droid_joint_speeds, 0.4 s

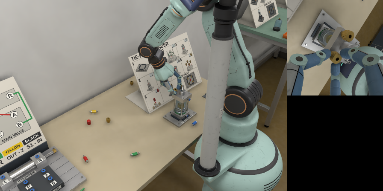R joints -16 19 122 -21 60 -165, 318 13 166, -28 -38 -88, -90 -20 38, 20, tips 0 -17 147, 16 10 147, -16 10 147. Torso joints 320. Base. Camera -421 741 916, 64 -47 -61, -60 -80 0

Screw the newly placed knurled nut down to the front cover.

[0.00, 0.00, 0.01, -0.01, -0.01, 0.04, 0.98, 0.000, 0.006, -0.005, -0.008, -0.006, -0.007, 0.007, -0.006, -0.007, 0.000, 0.000, 0.000, 0.000]
